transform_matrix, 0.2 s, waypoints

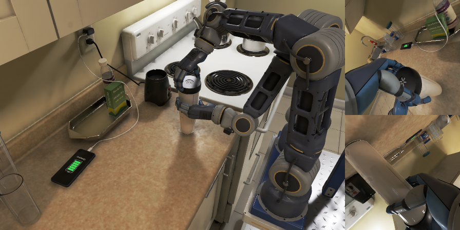R 588 76 138, 79 -62 1, 62 79 0, 64, tips 12 1 106, 18 78 107, 4 77 106, -10 78 102. L 596 76 218, 0 -1 -100, -45 -89 1, 71, tips 12 6 104, 19 -75 106, 4 -79 105, -11 -77 102. Camera 263 760 686, 39 -68 -63, -87 -49 -1
right matrix: 0.002 0.616 0.788 0.588 -0.005 0.788 -0.616 0.076 -1.000 -0.003 0.005 0.138; gripper: 0.064; thumb: 0.012 0.001 0.106; index: 0.018 0.078 0.107; middle: 0.004 0.077 0.106; ring: -0.010 0.078 0.102
left matrix: 0.894 -0.448 -0.001 0.596 -0.448 -0.894 -0.011 0.076 0.004 0.010 -1.000 0.218; gripper: 0.071; thumb: 0.012 0.006 0.104; index: 0.019 -0.075 0.106; middle: 0.004 -0.079 0.105; ring: -0.011 -0.077 0.102

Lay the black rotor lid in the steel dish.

right matrix: 0.002 0.620 0.785 0.588 -0.002 0.785 -0.620 0.074 -1.000 0.000 0.003 0.138; gripper: 0.049; thumb: 0.013 0.034 0.104; index: 0.018 0.065 0.108; middle: 0.004 0.062 0.104; ring: -0.009 0.069 0.103
left matrix: 0.972 -0.236 -0.003 0.595 -0.236 -0.972 -0.003 0.079 -0.003 0.004 -1.000 0.222; gripper: 0.056; thumb: 0.012 -0.035 0.104; index: 0.017 -0.049 0.102; middle: 0.004 -0.064 0.104; ring: -0.010 -0.072 0.102
